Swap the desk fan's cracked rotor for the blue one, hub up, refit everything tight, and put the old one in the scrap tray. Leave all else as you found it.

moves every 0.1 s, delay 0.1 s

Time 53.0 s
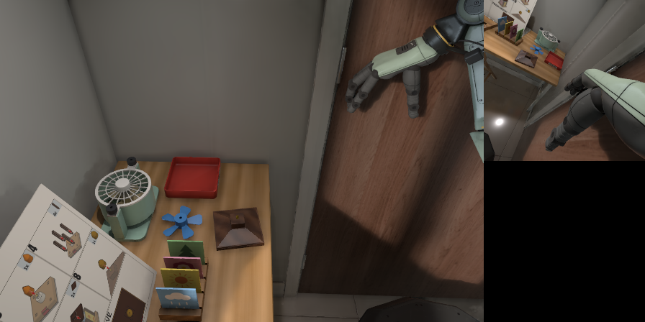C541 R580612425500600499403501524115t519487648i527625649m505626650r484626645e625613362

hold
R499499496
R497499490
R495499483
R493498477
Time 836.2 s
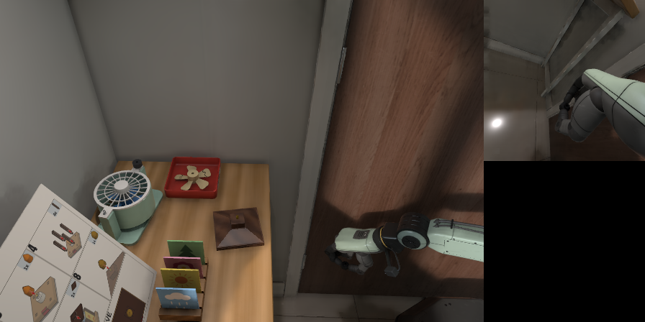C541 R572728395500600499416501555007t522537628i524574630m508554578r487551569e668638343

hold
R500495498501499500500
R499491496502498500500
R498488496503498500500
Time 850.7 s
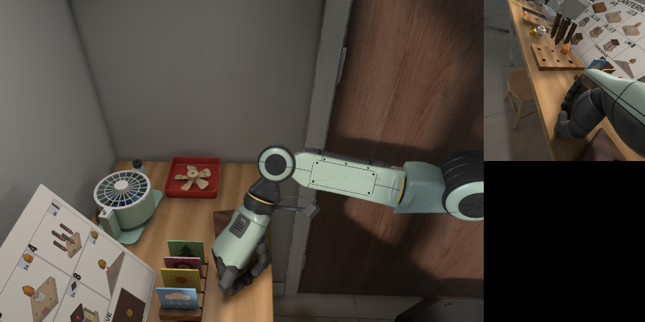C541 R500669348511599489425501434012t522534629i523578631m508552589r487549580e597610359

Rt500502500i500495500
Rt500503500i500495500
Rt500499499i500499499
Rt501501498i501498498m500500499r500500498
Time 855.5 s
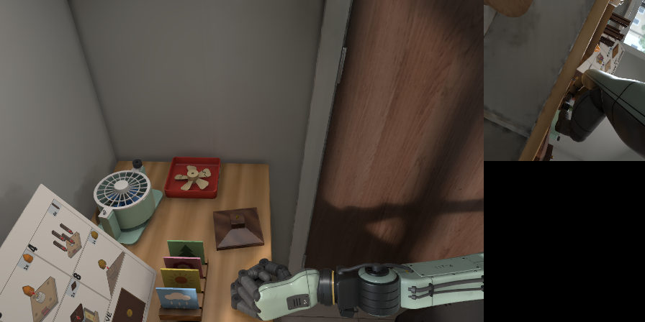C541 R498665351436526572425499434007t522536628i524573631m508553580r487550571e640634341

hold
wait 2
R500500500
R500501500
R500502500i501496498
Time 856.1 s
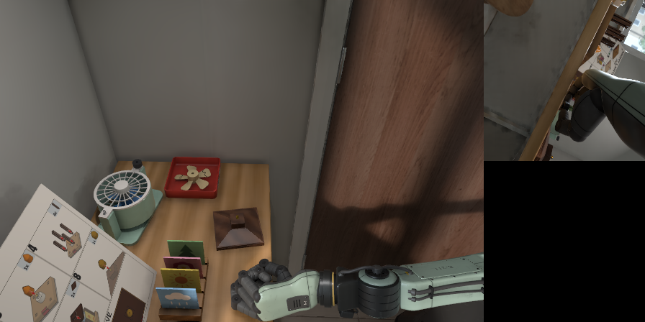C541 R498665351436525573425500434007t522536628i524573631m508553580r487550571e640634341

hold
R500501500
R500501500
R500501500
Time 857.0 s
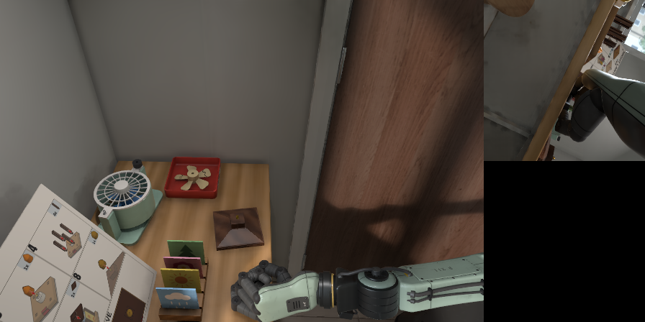C541 R498666351436525573425500434007t522536628i524573630m508553580r487550571e640634341

R500502501
R500502500
hold
hold
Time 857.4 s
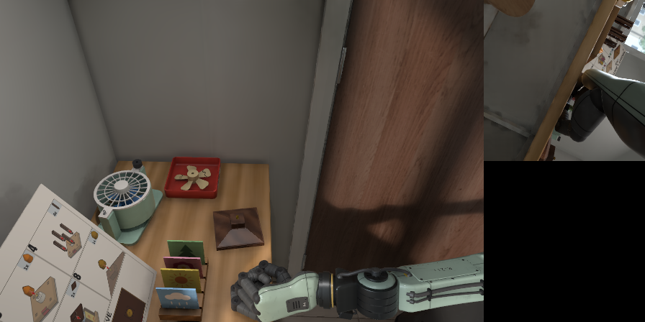C541 R498667351436525573425499434007t522536628i524572630m508553580r487550571e640634341

Rt500501500i500497499
Rt500501500i500499500
Rt500499500i500501500
hold
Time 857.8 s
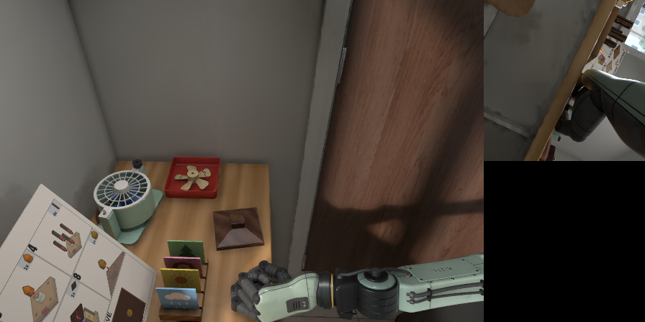C541 R498667351436525573425499434007t522536629i524573631m508553580r487550571e640634341

Rt500499500i500501500
Rt500498500i500501500
Rt500497500i500503500
hold
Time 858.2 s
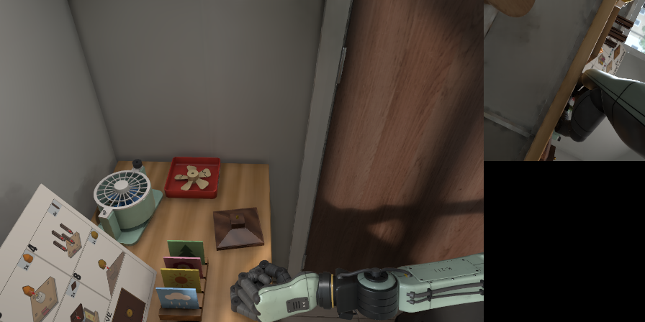C541 R498667351436525573425500434009t522535629i524574631m508553580r487550571e640634341

Rt500499500
Rt500497500i499506500m500500502r500500502
Rt500493500i498511499m500500505r500499505
Rt500495500i498512499m500500507r500499506
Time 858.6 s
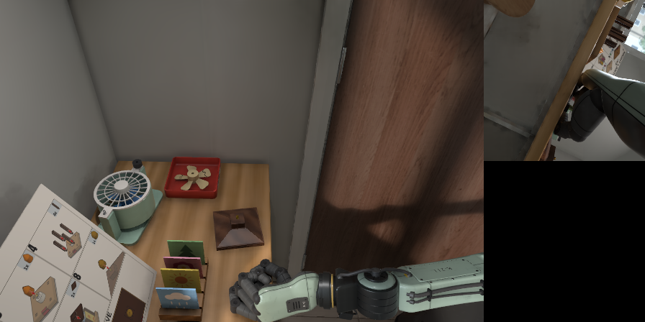C541 R498667351436525573425499434016t522531628i523580630m508552581r487550572e640634341

Rt501498500i499506500m500500506r500499505
Ri500500501m500500504r500500503
Ri500497500r500500502
Ri500497500m500500501
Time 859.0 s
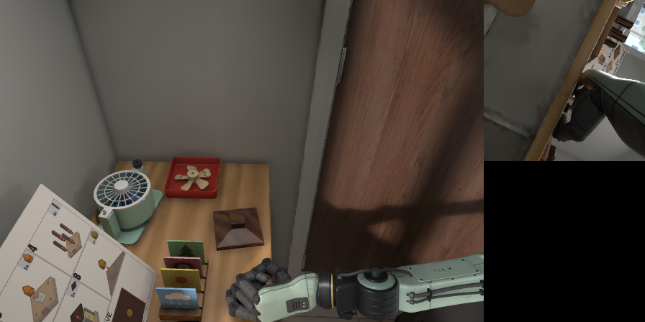C541 R498667351436525573425500434023t522527628i522587630m508552588r487548579e640634341

Rm500500501
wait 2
R500499500
R501498500t500498501i500502500
R501496500498500499500t499495502i499506502
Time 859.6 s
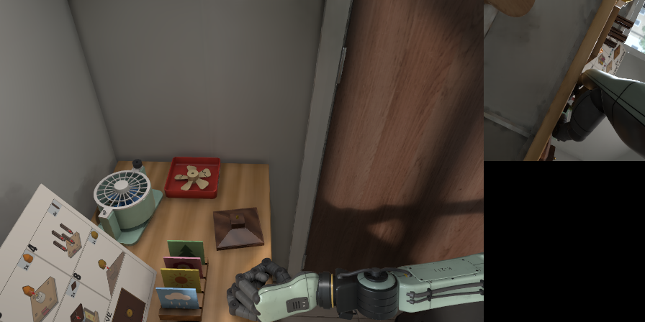C541 R498667351436525573425500434022t522527628i522585630m508552589r487548579e640634341

R500495500496500498500t497492507i498509507
R499494500495501497500t496493508i498506508
R500494500494501495500t497495506i498505506
R500493500493501495500t498498503i499502503
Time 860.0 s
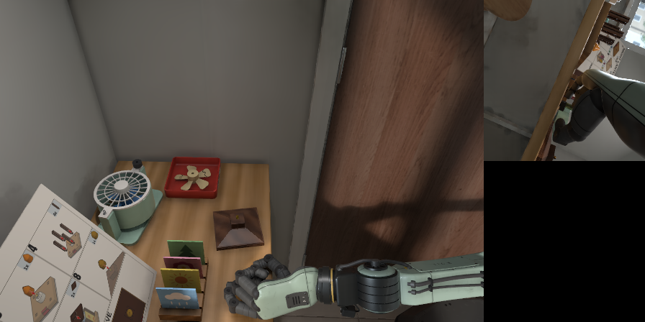C541 R498665351438532571424498435035t519519636i520594638m508552589r487548579e640634341

R499493500492502494500t499499502
R499492500491502493500t500499501
R500492500490502493500t502499500
R500491500489502493500t502499500
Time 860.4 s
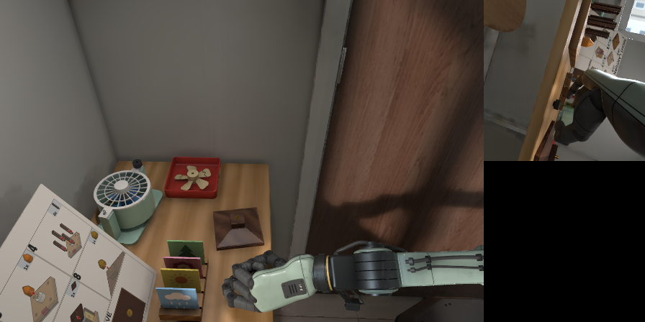C541 R498662350443547568423498437038t518517639i520596640m508552589r487548579e638634341

R499491500489502493500
R499491501489502492500
R499492501488502491500
R500491501487502491500
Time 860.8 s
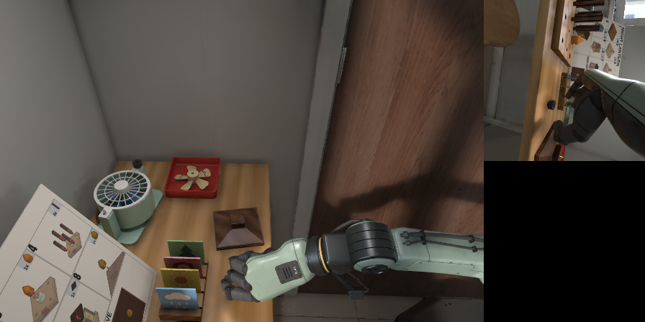C541 R499659350452564560420496440038t520516639i520596640m508552589r487548579e634632342

R501491501487502491500
R501491500487503491500
R500493501488503491500
R500493502488502491500
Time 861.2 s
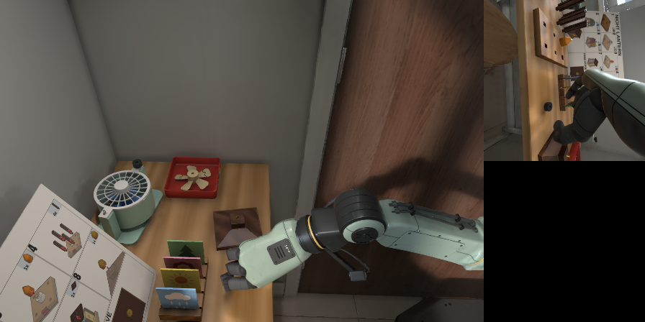C541 R499656350463580547418496443038t520516639i520596640m508552589r487548579e627630344

R501492503487502491500
R502492502487502491500
R502493502488502492500
R502494502489502492500
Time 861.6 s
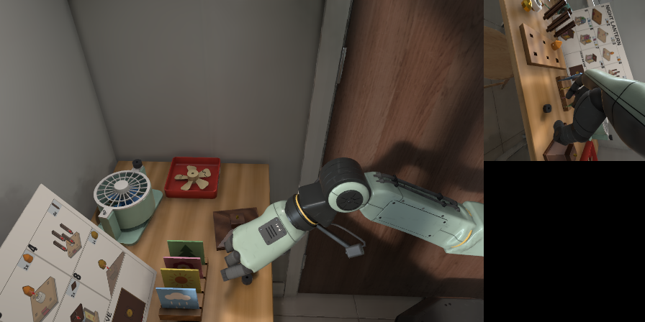C541 R501653350476592531416496446038t520516639i520596640m508552589r487548579e620627347

R502495503489502492500
R502495502489502492500
R503496501490502492500
R502496501491502493500
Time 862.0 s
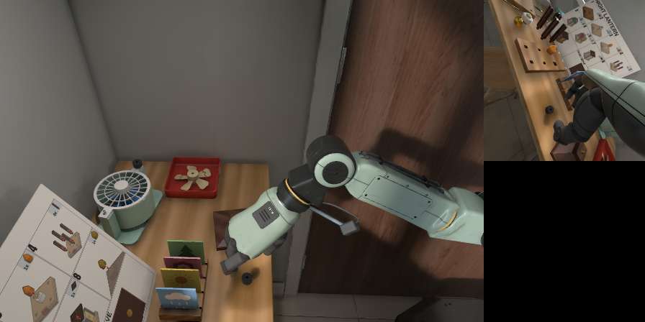C541 R502651350488598516414498449038t520516639i520596640m508552589r487548579e614623350

R501496501491502494500
R501496501492502495500
R502496501493501496500
R502497500495501496500
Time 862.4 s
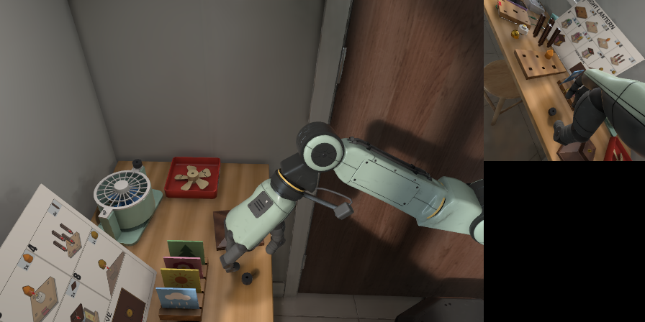C541 R503650350497600504412500452038t520516639i520596640m508552589r487548579e609621353

R501498500496501497500
hold
R500500500499500499500
hold
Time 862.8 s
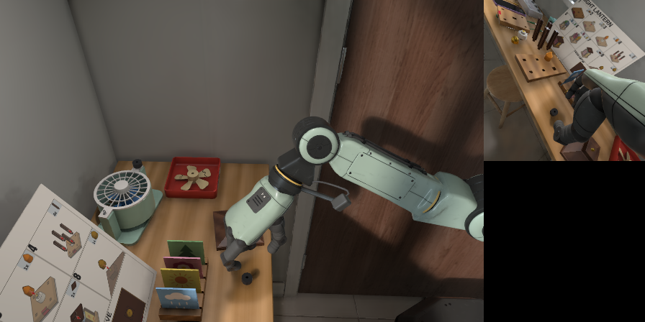C541 R504649349501600499412500453038t520516639i520596640m508552589r487548579e608619354

hold
Rt500499501i500501502m500500501
Rt501494505i502508507m499501514
Rt501484509i504519509m498513537
Rt497477508i506524507m499546554
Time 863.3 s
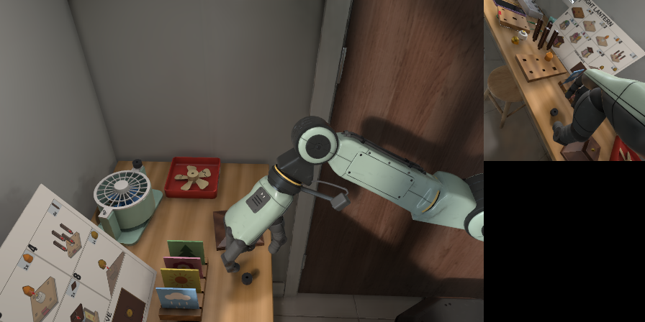C541 R504649349501600499412501453046t520512642i521602645m508552599r487548579e607619354

Rt494479503i507518502m501562544
Rt500487500i507507500m502552520
Ri505502499m502532502
Rt503498500m501515499
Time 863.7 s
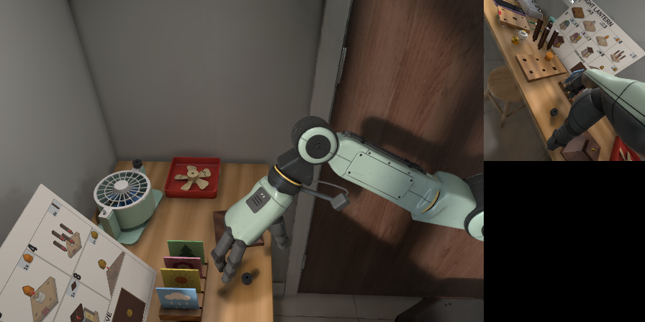C541 R504649349501600499412501453112t518488648i529622650m508615650r487548579e607619354

Ri501503499m500507500
Rt500503501i500499499m500492500
R499501500t500507501i500496499m500488500
R499502500t500510501i500492499m500489500
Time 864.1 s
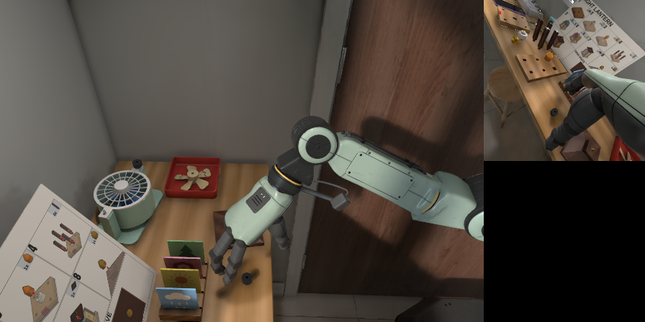C541 R504649349501600499412501453112t520489648i530619651m508620650r487548579e607619354

R498503499t500510500i501493499m500491500
R498503499t500510500i501493499m500491500
R498502500t500510500i500492500m500490500
R497503500t500511500i500490500m500489500
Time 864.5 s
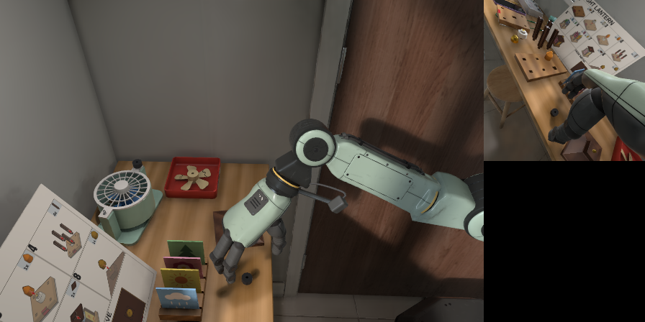C541 R503650349501600499412501453087t520502649i531609650m508607650r487548579e607619354

R497504500t500511500i500489500m500489500
R497505500t500511500i500489500m500489500
R498505500t500510500i500489500m500489500
R498505500t500510500i500490500m500489500
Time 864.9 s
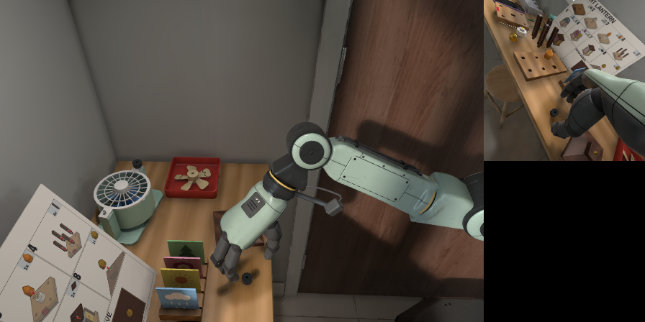C541 R502652349501600499412501453059t520516649i531596650m508593650r487548579e606618354

R499505501t500509500i500489500m500490500
R499505501t500509500i500493500m500495500
R499505500t500508500i500495500m500497500
R500505499500499501500t500503500i500496500
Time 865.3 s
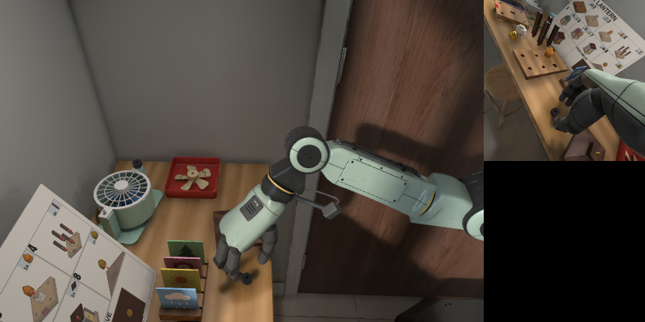C541 R501655350501600499412501453037t520527649i531584650m508582650r487548579e606618354

R500506499i500499500
R500506500500500500500t500503499i500498499m500497499r500500499
R499505500t500501500i500499500m500499500r500500501
R499504500t500502500r500500501
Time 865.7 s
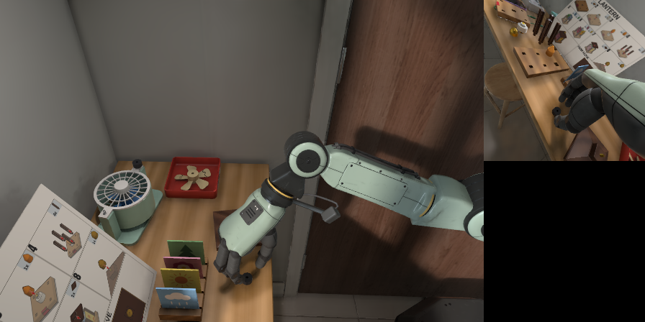C541 R501657349501600499412500452031t520531648i531581649m508580649r487548579e607619354

R499504500t500504499i500498500m500499500r500500498
R500504500t500501500i500499500m500501500r499500500
R500503500i500501500r500500501
R500503500i500501500
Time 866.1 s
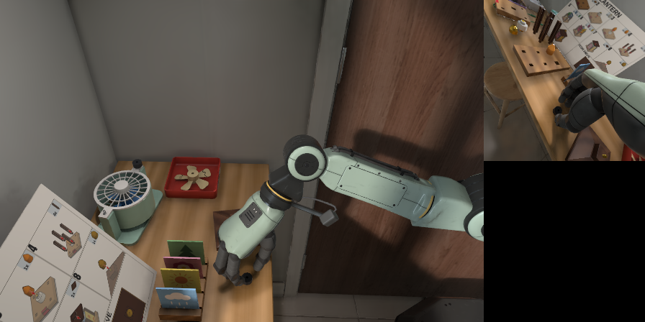C541 R501659349501600499412500452028t520533648i531580650m508580650r486548579e607619354

R499502500
hold
R500500500
hold
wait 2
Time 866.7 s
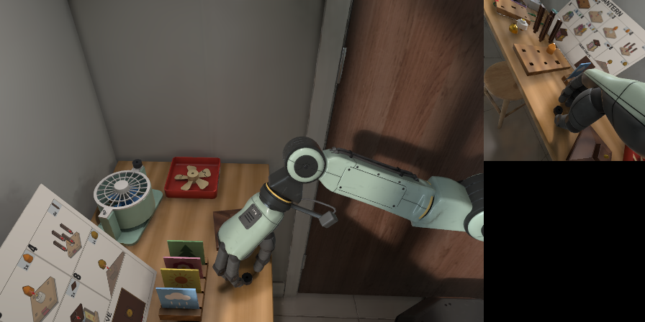C541 R501660349501600499412500452030t520532649i531581650m508581650r487548580e607619354

R500501500
R500503499
R500505499
R500506499
R500505499
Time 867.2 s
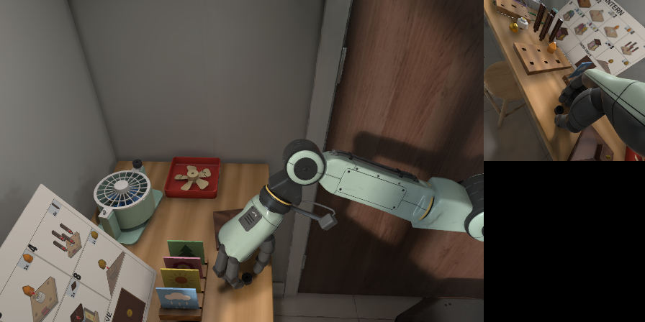C541 R501661349501600499412500452030t520532649i531581650m508581650r487548580e607619354

R500504499
R500504500
R501504500
R501503499
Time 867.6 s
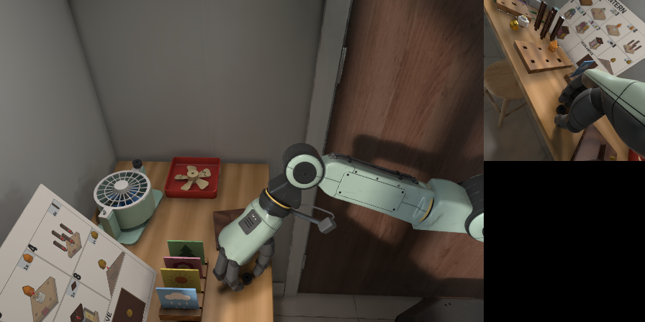C541 R501663349501600499412500452030t520532649i531581650m508581650r487548580e607619354

R500502499
R500502500
hold
R500500500
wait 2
Rt499500500
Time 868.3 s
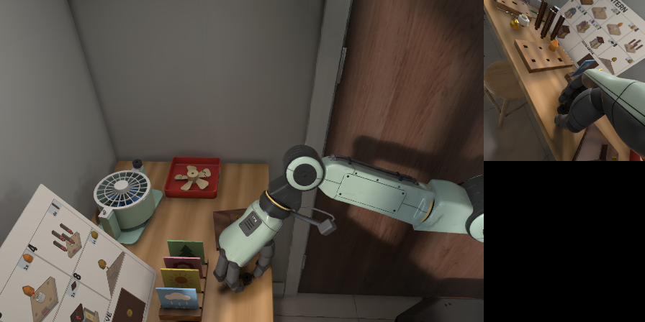C541 R501664349501600499412500452030t519532649i531581650m508581650r487548580e608619354

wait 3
R499500501t500504500i500497500m500496500
R498500502t500505500i500496500m500495500
Rt500505500i500496500m500495500
Rt500504500i500496500m500495500
Rt500504500i500496500m500495500
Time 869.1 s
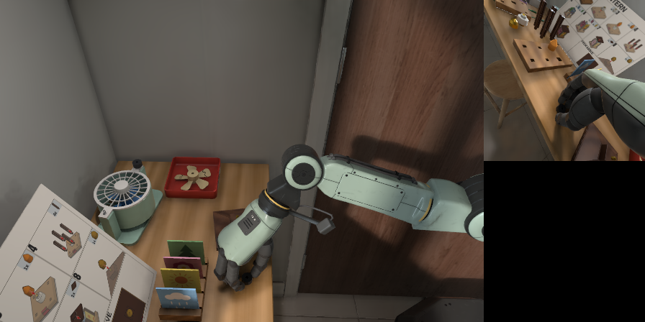C541 R500664349501600499412500452021t519536649i531577650m508576650r487548580e607619354

Rt500504500i500496500m500495500
Rt500499500i499500500m500495500
Rt500499500i500501500m500495500
Rt500504499i500498499m500499499r500500499
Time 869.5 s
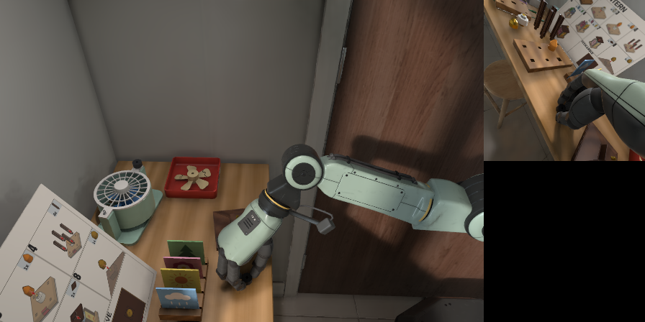C541 R500664349501600499412500452016t519537649i530574650m508570650r487548580e607619354

Rt500507498i500497499r500500497
Rr500500496
Rt501505499r500500496
Rr500500497
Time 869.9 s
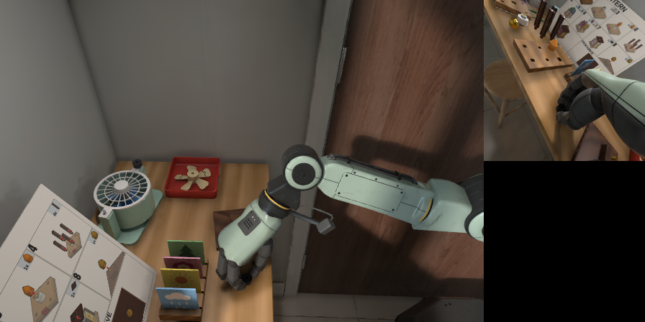C541 R500664349501600499412500452014t519539648i531574650m508571650r487549577e607619354

Rm500498500r500501497
hold
R500499500
R500496500
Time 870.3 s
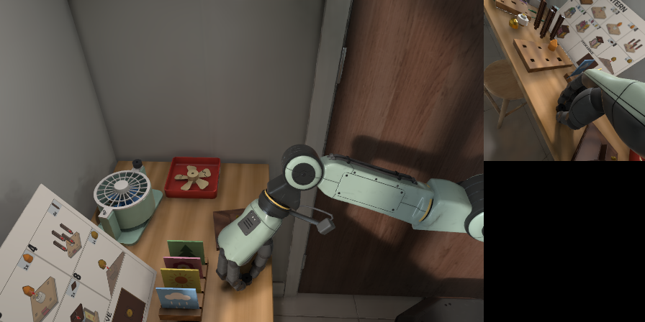C541 R500664349501600499412500452014t519539649i531574650m508570650r487549573e607619354

R499493500
R500489501
R501487501
R501486501
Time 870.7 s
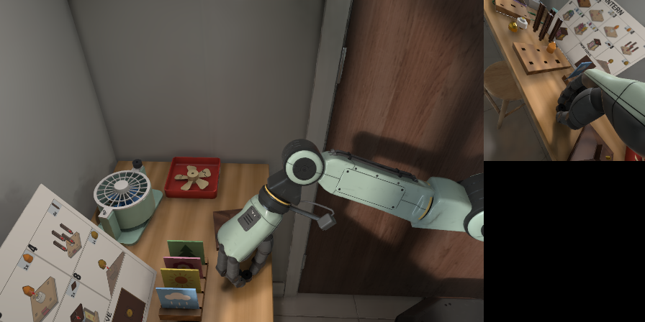C541 R500660349501600499412500452014t519539649i531574650m508570650r487550573e607619354

R500485501
R500483501r500500499
R500482500i499497500m500499499
R500481500500499499500
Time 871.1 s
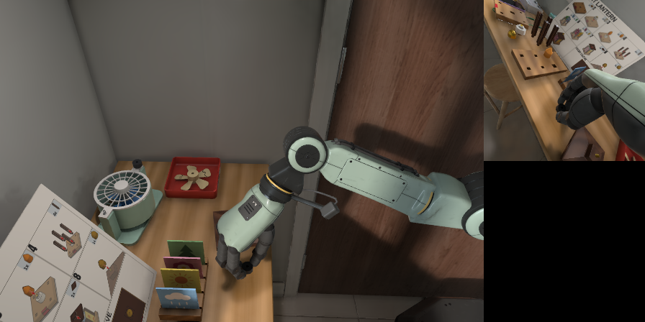C541 R500653350501600499412500452014t519539649i531574650m508570650r487550573e606618355

R501480501500498499500
R502479506500497500500
R503479511500496500500
R504482515500496500500
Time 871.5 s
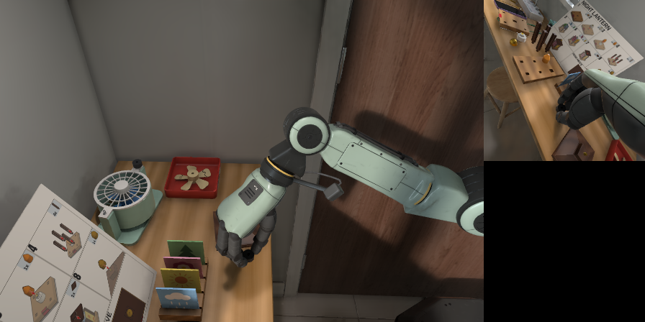C541 R501644351501600499414500449014t519539649i530574650m509570650r487550572e604616356

R505486518500496499500
R505488519500496499500
R504489519500495500500
R504490519500495500500
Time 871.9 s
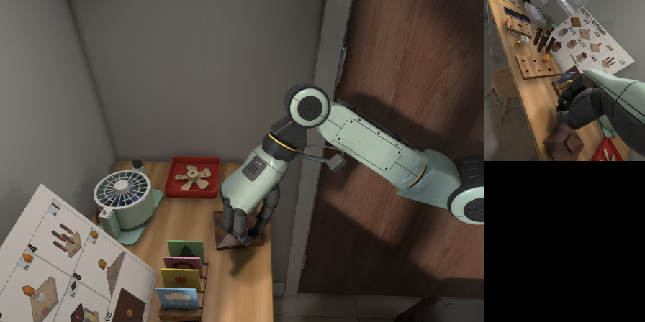C541 R503638359501600499418500443014t519539649i530574650m509570650r487550572e601614360

R504489519500495500500
R503489518500495499500
R503491517500495499500
R503492516500495500500
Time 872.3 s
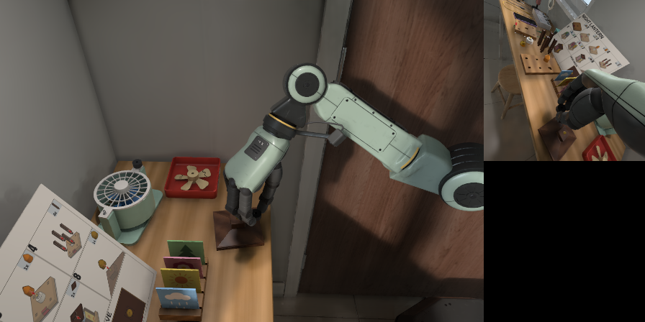C541 R505633368501600499422501437014t519539649i530574650m509570650r487550572e599611365

R504493514500495500500
R504494512500496499500
R503494510500497500500
R503495508500497500500
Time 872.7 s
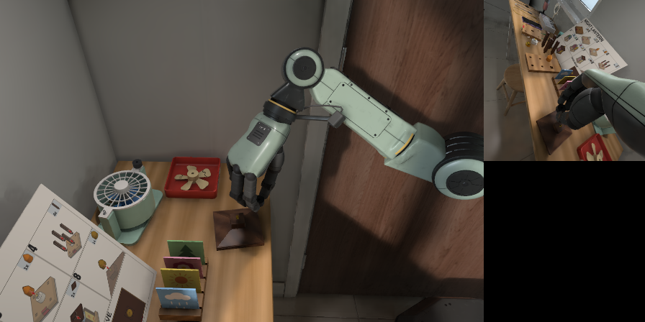C541 R506630374501600499427500432014t519539649i530574650m509570650r487550572e597608370

R503497507
R501498504500499500500
hold
hold
